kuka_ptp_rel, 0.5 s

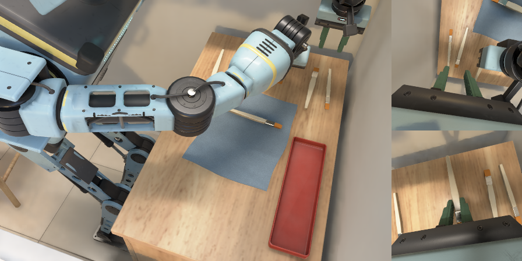R joints 115 -13 -81 51 92 -69 -27, 558 209 52, 1 47 -88, 100 -3 0, 16. L joints 129 15 -82 49 -98 107 -63, 663 198 163, 1 14 -99, -100 8 0, 36. Torso joints 363. Base. Camera 537 -609 771, -17 58 -79, 96 27 -1

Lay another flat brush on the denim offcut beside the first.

R: PTP_REL {A1 2.09, A2 7.10, A3 -4.72, A4 16.40, A5 -6.84, A6 3.98, A7 27.42}
R: GRIP(1.0)
L: PTP_REL {A1 -0.16, A2 0.05, A3 -0.03, A4 0.05, A5 -0.01, A6 -0.10, A7 0.01}
SET_torso({t1 1.0})
